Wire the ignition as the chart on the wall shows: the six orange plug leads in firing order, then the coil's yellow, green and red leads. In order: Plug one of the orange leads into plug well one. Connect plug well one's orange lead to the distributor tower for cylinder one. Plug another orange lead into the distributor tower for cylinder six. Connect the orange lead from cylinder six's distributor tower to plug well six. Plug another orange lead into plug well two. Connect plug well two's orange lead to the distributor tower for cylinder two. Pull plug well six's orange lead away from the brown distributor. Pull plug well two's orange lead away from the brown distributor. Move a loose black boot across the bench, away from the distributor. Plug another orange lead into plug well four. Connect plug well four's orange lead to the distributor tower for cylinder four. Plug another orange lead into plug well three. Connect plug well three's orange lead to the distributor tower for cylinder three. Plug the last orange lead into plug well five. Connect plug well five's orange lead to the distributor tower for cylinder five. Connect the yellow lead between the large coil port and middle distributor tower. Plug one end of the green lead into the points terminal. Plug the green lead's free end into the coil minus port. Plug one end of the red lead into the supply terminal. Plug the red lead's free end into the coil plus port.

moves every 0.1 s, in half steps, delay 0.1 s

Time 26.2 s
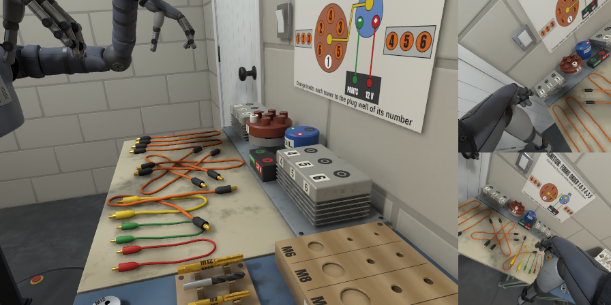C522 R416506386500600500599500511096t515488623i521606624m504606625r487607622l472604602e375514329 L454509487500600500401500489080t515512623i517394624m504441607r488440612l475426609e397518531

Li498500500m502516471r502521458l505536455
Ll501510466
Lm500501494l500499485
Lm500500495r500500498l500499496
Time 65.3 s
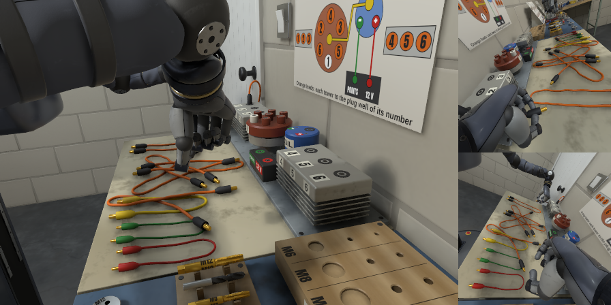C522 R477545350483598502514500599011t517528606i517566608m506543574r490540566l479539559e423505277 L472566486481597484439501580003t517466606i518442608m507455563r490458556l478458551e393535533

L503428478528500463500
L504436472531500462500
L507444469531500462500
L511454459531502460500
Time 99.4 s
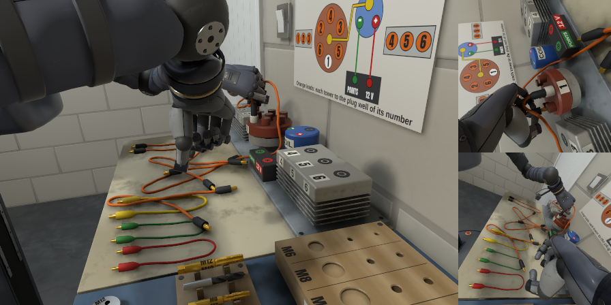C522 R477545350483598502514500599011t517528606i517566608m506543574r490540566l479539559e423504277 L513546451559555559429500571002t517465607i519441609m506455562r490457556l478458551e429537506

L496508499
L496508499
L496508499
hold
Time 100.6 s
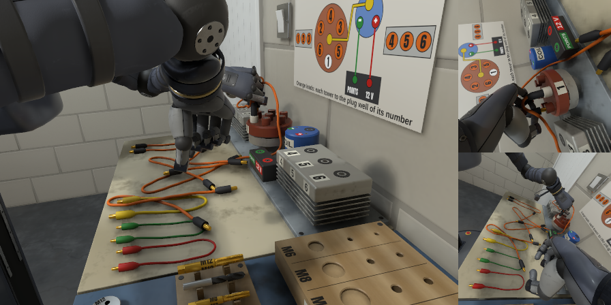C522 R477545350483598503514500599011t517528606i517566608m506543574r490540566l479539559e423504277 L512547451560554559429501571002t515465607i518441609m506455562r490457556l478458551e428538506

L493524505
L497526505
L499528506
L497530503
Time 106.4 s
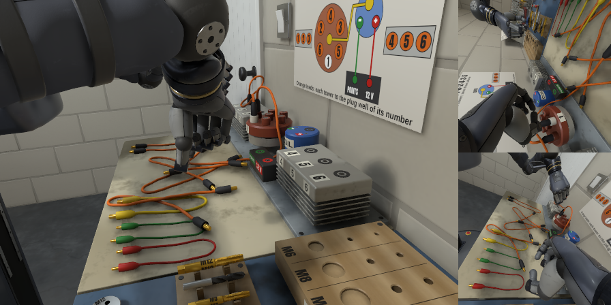C522 R477545350483598503514500599011t517528606i517566608m506543574r490540566l479539559e423504277 L490538433561578515479499598000t518464604i519443605m506457573r490460565l479461559e425531515

L474544486494544527500
L473564484498542528500t499505502i499495502r500500501
L473580482500540529500
L477586483498538528500
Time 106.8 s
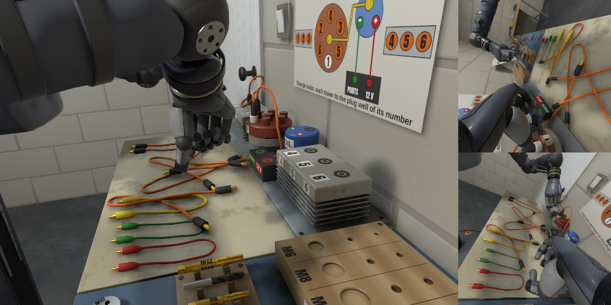C522 R477545350483598502514500599011t517528606i517566608m506543574r490540566l479539559e423504277 L483552429545589496510499599005t518468606i518439607m506457574r490460566l478461559e424532516

L483588486494534527500
L488586491490530527500
L495580497483526523500
L500570498480522518500
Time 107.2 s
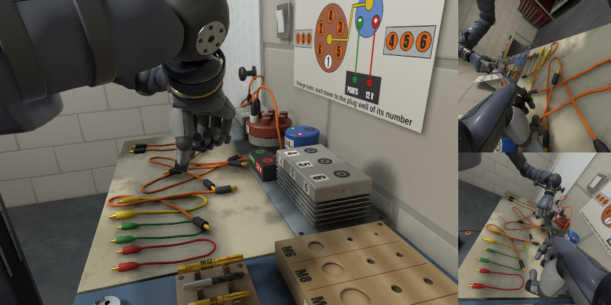C522 R477545350483598502514500599011t517528606i517566608m506543574r490540566l479539559e423504277 L480570427524595480532511594005t518468606i518438607m506457574r490460566l478461559e423539511

L500544500485512511500
hold
hold
hold
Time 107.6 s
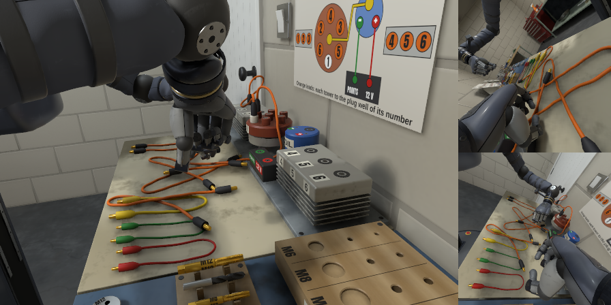C522 R477545350483598502514500599011t517528606i517566608m506543574r490540566l479539559e423504277 L480576426518594473537519591005t518468606i518438607m506457574r490460566l478461559e422543508

L500500500
hold
L500506498
L501516496
L501524496
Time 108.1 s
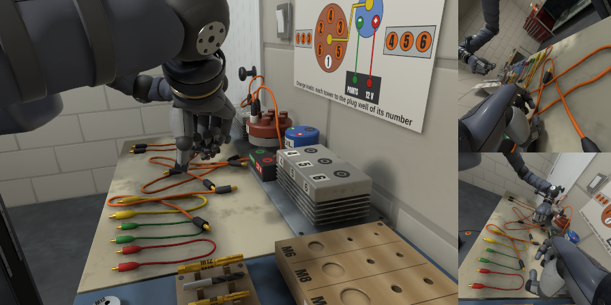C522 R477545350483598502514500599011t517528606i517566608m506543574r490540566l479539559e423504277 L480577426518594473536519591005t518468606i518438607m506457574r490460566l478461559e422543508

L502526498
L502520500
hold
L500502500
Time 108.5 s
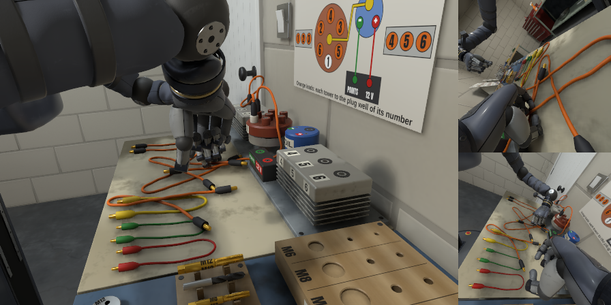C522 R477545350483598502514500599011t517528606i517566608m506543574r490540566l479539559e423504277 L480581426518594473536519591005t517468606i518438608m506457574r490460566l478461559e421545507

hold
Lt500500501
Lt500496501i500505501
Li500505500
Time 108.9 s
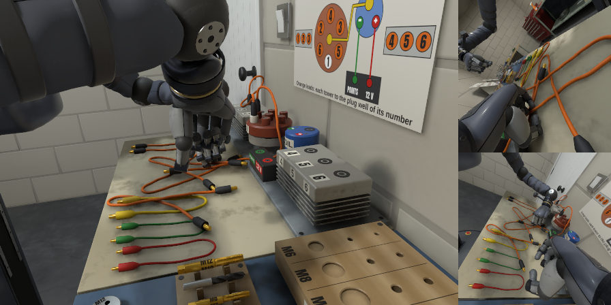C522 R477545350483598502514500599011t517528606i517566608m506543574r490540566l479539559e423504277 L480581426519594473536519591004t517467606i518439608m506457574r490460566l478461559e421544507

Lt500496500i500505500
Li501506499
hold
Lt500503500i501506499
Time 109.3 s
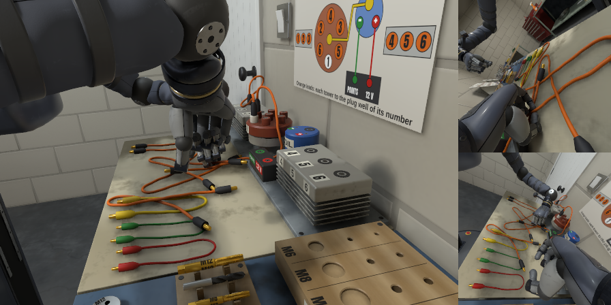C522 R477545350483598503514500599011t517528606i517566608m506543574r490540566l479539559e423504277 L480581425518594473536519591000t517463606i518443609m506457574r490460566l478461559e421545507

Lt501498498i501505497
Lt502488493i503513492m500500498r500499498l501500498
Lt502479487i504519486m500500497r500500497
Lt503478486i505520485m500500497r500500497l501500497
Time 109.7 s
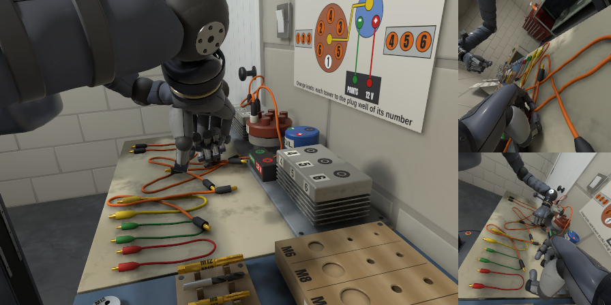C522 R477545350483598503514500599011t517528606i517566608m506543574r490540566l479539559e423504277 L480581425518594473536519591000t518462605i519446607m506457572r490460564l479461558e421545507

Lm500500497r500500497
L500498500m500500497r500500497l501500498
L500488502500494500500i505520485m500500497r500500497l500500498
L496480507500486500500m500500497r500500497l500500498
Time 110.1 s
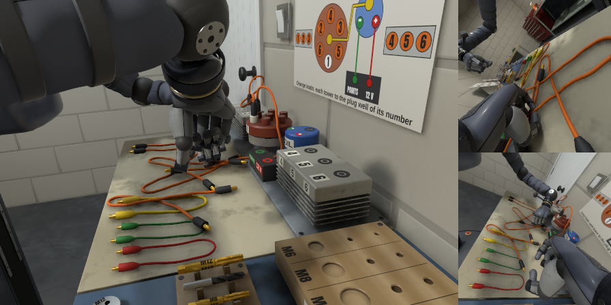C522 R477545350483598503514500599011t517528606i517566608m506543574r490540566l479539559e423504277 L480580426519594473535519592000t518462605i519446607m506457569r490460561l479461555e421544507

L491474512500478500500m500500497l500500498
L488474520500470500500i505521485m500500497r500499497l500499498
L484480529500462500500m500500497
L482490535500456500500m500499498l500499499
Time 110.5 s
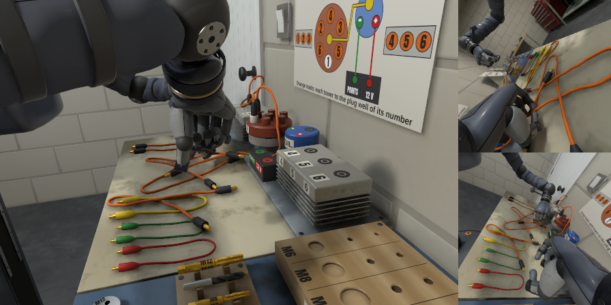C522 R477545350483598503514500599011t517528606i517566608m506543574r490540566l479539559e423504277 L478575430524595478514519597000t518462605i519446607m507457565r490459557l479460552e414544515

L484506537500456500500r499499499l500499499
L486518536500456500500m500499499
L489530534500456500500m500499499r500499499l500499499
L490530527498462500500r500498499
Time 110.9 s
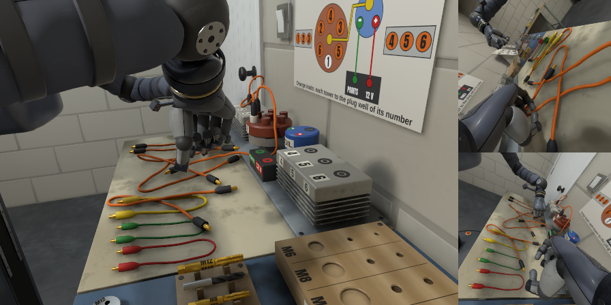C522 R477545350483598503514500599011t517528606i517566608m506543574r490540566l479539559e423504277 L475579438530595488481518596000t518462605i519446607m507455563r490458556l478459551e402545522

L495516513
L499504504
hold
L500500500502500500500
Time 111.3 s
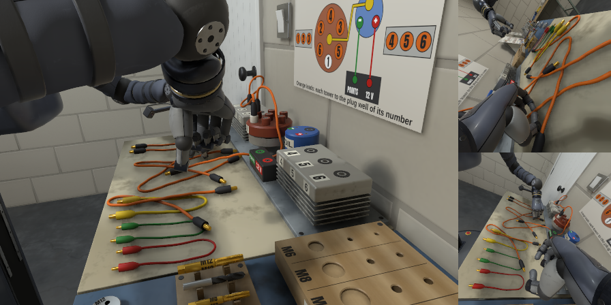C522 R477545350483598503514500599011t517528606i517566608m506543574r490540566l479539559e423504277 L475581440531594489473519594000t518462605i519446607m507455563r490457556l478458551e399546523

hold
hold
Lt503480487i505519486
Lt501489493i502510492m500501504r500501502l501501503
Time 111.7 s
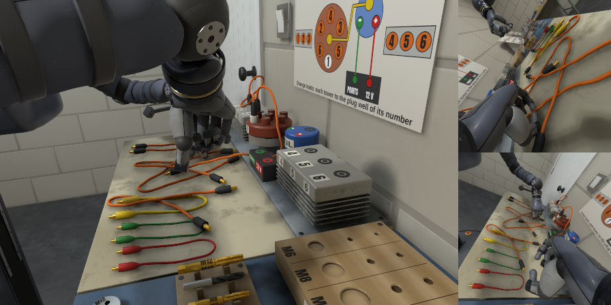C522 R477545350483598502514500599011t517528606i517566608m506543574r490540566l479539559e423504277 L475581440531595490473519594000t518462605i519446607m507455563r490457556l478458551e399546523

Lt500503499i500495498m500501509r500502507
Lt499510502i498488500m500499508r500502506l501502507
Lt499512503i497487501m500500506l500501504
Lm500501504r500500502
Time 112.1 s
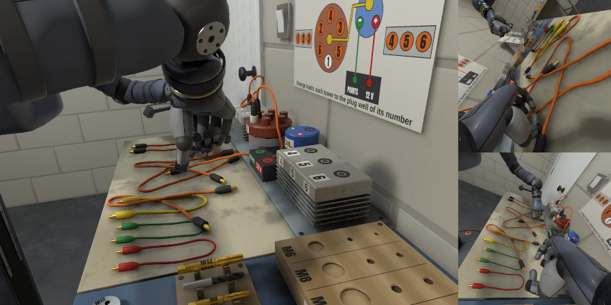C522 R477545350483598502514500599011t517528606i517566608m506543574r490540566l479539559e423504277 L475581440531595490473519594006t518468606i518438607m507455571r490459562l479460556e399546523

Lt500503500i500498501r500500502l500500502
Li500501500r500500502
L498496502r500500502
L496482501l500500501
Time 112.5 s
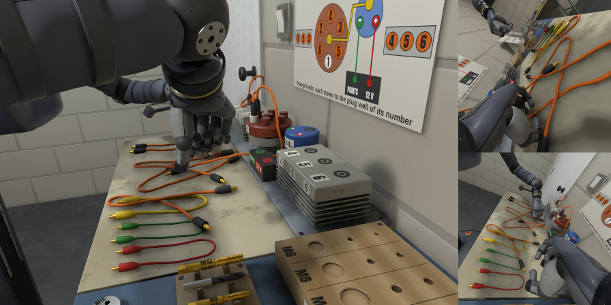C522 R477545350483598503514500599011t517528606i517566608m506543574r490540566l479539559e423504277 L475581440531595490473519595013t517473606i517433608m507457574r490459564l478461559e399546523

L493464503r500501501
L491448504t500499500r500501501
L491448502
L496472501
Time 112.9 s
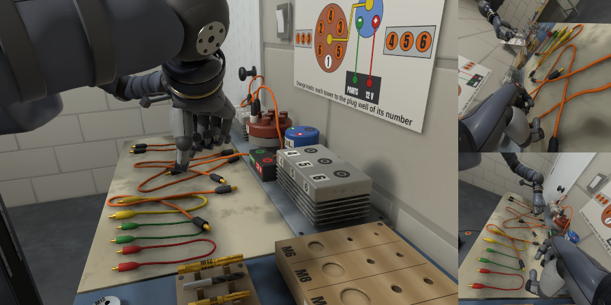C522 R477545350483598502514500599011t517528606i517566608m506543574r490540566l479539559e423504277 L473572441531595490473519594012t517473607i517434608m507457574r490460566l478461559e399543525

L500492500
L500500500
hold
R495504515500498500500 L494490509502498502500
R483514552500494502500 L485464532504494511500
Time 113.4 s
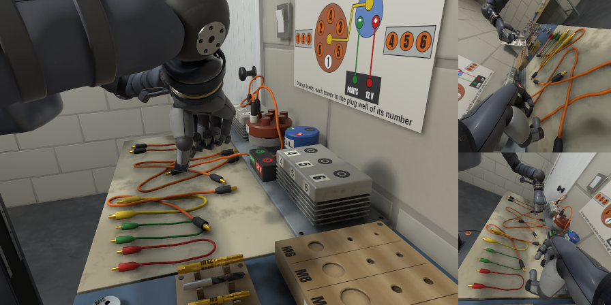C522 R477545351483598502514500599011t517528606i517566608m506543574r490540566l479539559e424505277 L473570441531595490473518594012t517472606i517434608m507457574r490460566l478461559e400541526

R474524582501490504500 L477444550506492518500
R474526595501488506500 L473436558508492522500
R473524597499488506500 L471436559508492522500
R472522594499488504500 L471438559508492522500
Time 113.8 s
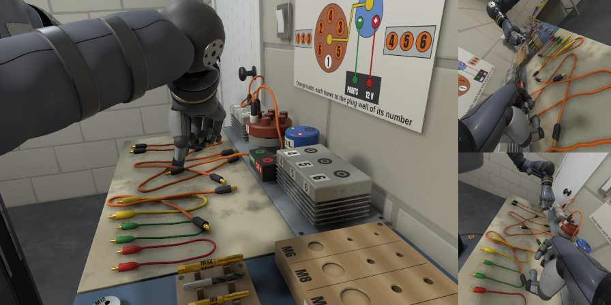C522 R472550368479598501506500600011t517528606i517566608m506543574r490540566l479539559e435519286 L467558452519598496466510593012t517472606i517434608m507457574r490460566l478461559e399531533

R470522592501488504500 L471444561506490522500
R469524589501488504500e551544560 L468456565501488523500
R471526590501488504500 L465470570497488522500
R472526592501488504500 L463484576493488521500
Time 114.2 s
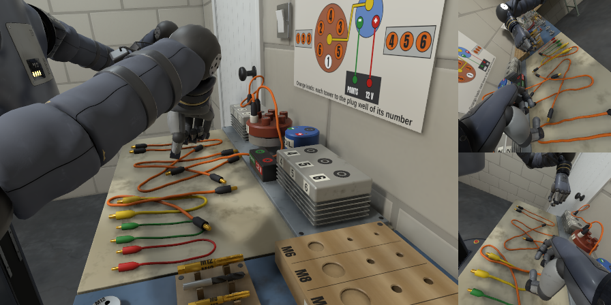C522 R465556388476597499497501600011t517528606i517566608m506543574r490540566l479539559e446529299 L460547465503600500457502590012t517472606i517434608m507457574r490460566l478461559e392522539

R473526590501488506500 L460492581491486523500
R473528586501488506500 L460498583489486522500
R477532579501490504500 L467500571490488518500
R482538566502492502500 L482500537
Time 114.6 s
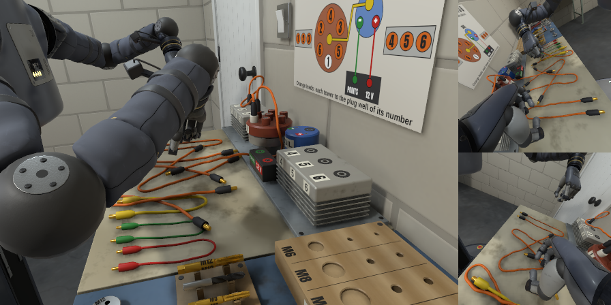C522 R459562407471596496487500599011t517528606i517566608m506543574r490540566l479539559e454538315 L451546483488599492448500586012t517472606i517434608m507457574r490460566l478461559e376513544

R488548548503492503500 L496500509
R496558528505492503500
R501554515
R501530506502498500500
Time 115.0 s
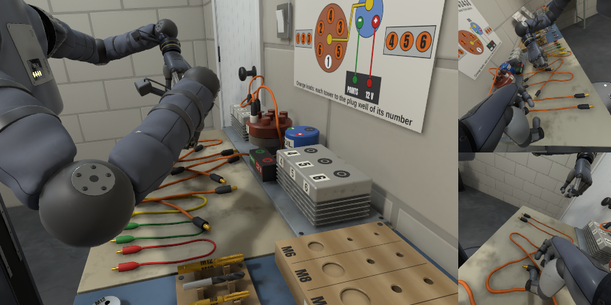C522 R457573416469595497482498598011t517528606i517566608m506543574r490540566l479539559e453544322 L449546485486598491447500585012t517472606i517434608m507457574r490460566l478461559e376513545

hold
hold
hold
R503514503
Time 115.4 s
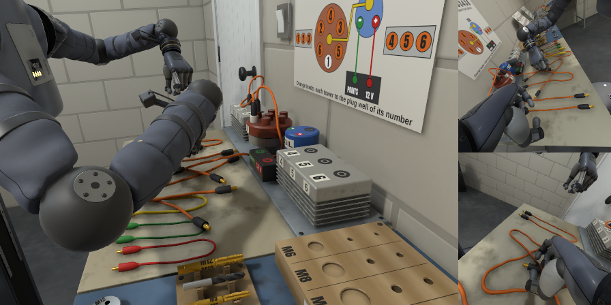C522 R457575417469595497481497598011t517528606i517566608m506543574r490540566l479539559e453545322 L449546485485599491447500585012t517472606i517434608m507457574r490460566l478461559e376513545

R509530508500500502500
R507532508
R505526503
R502516500
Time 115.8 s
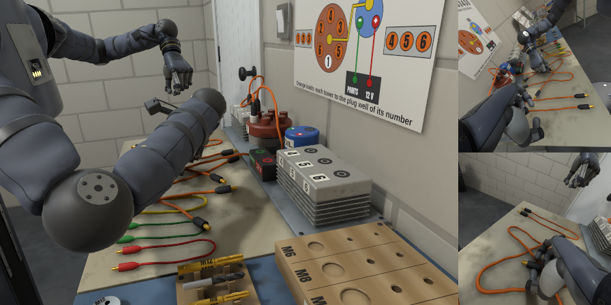C522 R459580418468595497481497598011t517528606i517566608m506543574r490540566l479539559e452547324 L449546485485599491447500585012t517472606i517434608m507457574r490460566l478461559e376513545

hold
hold
L500500500
Rt500504500i500496500
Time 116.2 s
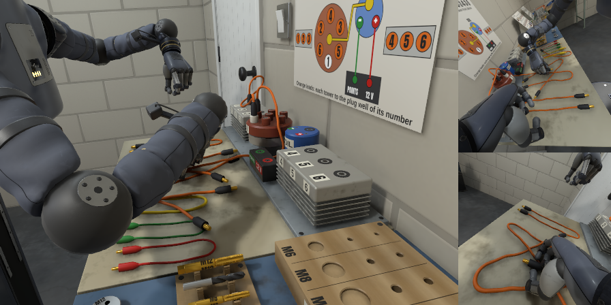C522 R459581419468595497481497598011t517528606i517566607m506543574r490540566l479539559e452547324 L449546485486599491447500585012t517472606i517434608m507457574r490460566l478461559e376513545

Rt500505500
Ri500495500
Rt500503500i500496500m500500501
Rt500497500i501496501
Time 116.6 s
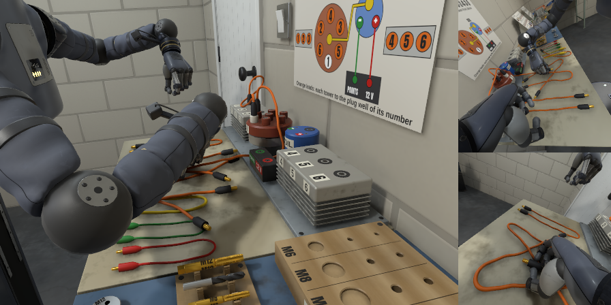C522 R459581418468595497481497598005t518532606i518562607m506543574r490540566l479539559e452547324 L449546485486599491447500585012t517472606i517434608m507457574r490460566l478461559e376513545

Ri501496501
Ri500495500
Ri500495500
Ri500495500
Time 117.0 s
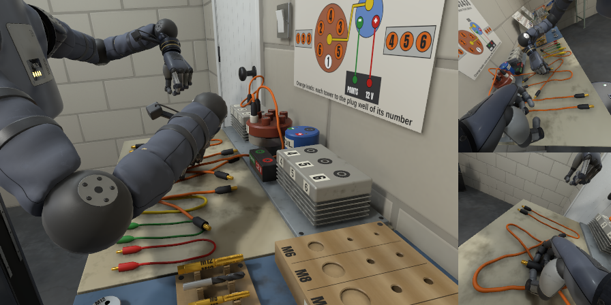C522 R459581419468595497481497598007t518528606i518557608m506543574r490540566l479539559e452547324 L449546485486599491447500585012t517472606i517434608m507457574r490460566l478461559e376513545

Ri501495500
Rt500506498i501496498m500500499r500500499
Rt501515494i502488493m500500497r500500497l500501498
R498498498t502523488i504481486l500500497
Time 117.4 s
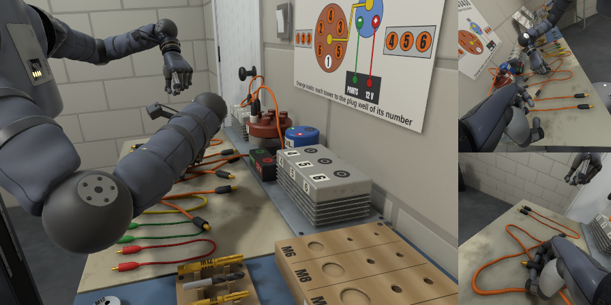C522 R459581419468595497481497598004t518531606i520556608m506543573r490540565l479539559e452547324 L449546485485599491447500585012t517472606i517434608m507457574r490460566l478461559e376513545

R498490498t502524486i504478484m500500497r500500497l501500497
R501480494500500498500t502524485m500500497r500500497l501501497
R505470485501502494500i505477483m500500497r500500497l501501498
R509458469501506486500m500500497r500500497l500500498
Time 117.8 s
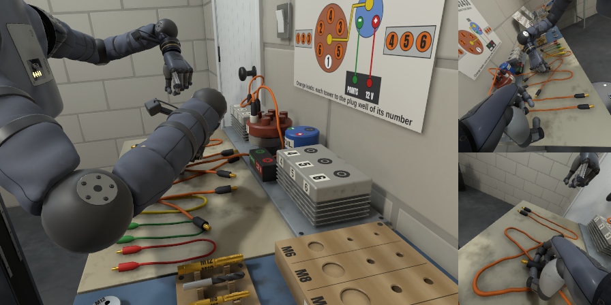C522 R459577417470595497482497598002t518533607i518557609m506543569r490540561l479540555e452545322 L449546485485598491447500585012t517472606i517434608m507457574r490460566l478461559e376513545

R512448455501508478500t503523485m500500497r500500497l500500498
R516440442502512472500
R520438435502514470500i506476482m500500497r500501497l500501498
R525440432501512467500
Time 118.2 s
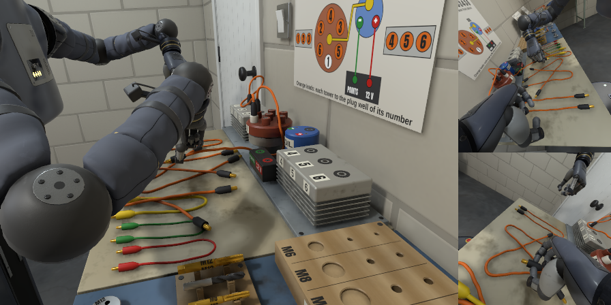C522 R464565405490599500490498599002t518533607i518557609m506543566r490541558l479540553e449537309 L449546485485598491447500585012t517472606i517434608m507457574r490460566l478461559e376513545

R533446431499512465500
R543452431499514465500m500501498r499501499l500501499
R549458433499514467500
R553464432499512467500
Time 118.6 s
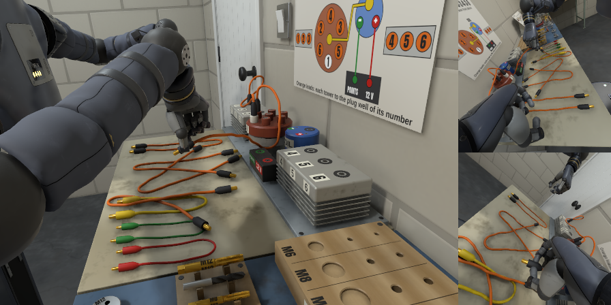C522 R474554390516599500500500600002t518533607i518557609m506544563r490542556l478541551e443527295 L449546485485598491447500585012t517472606i517434608m507457574r490460566l478461559e376513545

R557466432499512465500m500501500r500501499
R561468433499512465500
R562470438497512465500
R565474444497512467500
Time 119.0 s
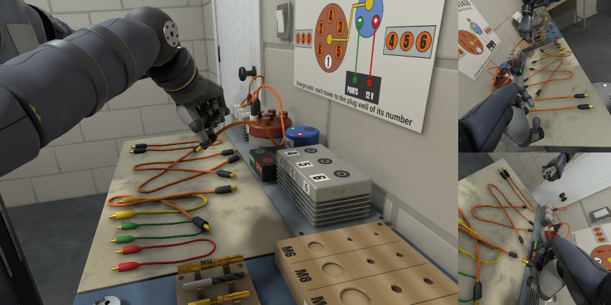C522 R488547376541591496509500600003t518533607i518557609m506545563r490542556l478542551e433517284 L449546485485598491447500585012t517472606i517434608m507457574r490460566l478461559e376513545

R569480453497512467500
R577490463495510464500
R585498473493508464500
R592502483493506466500
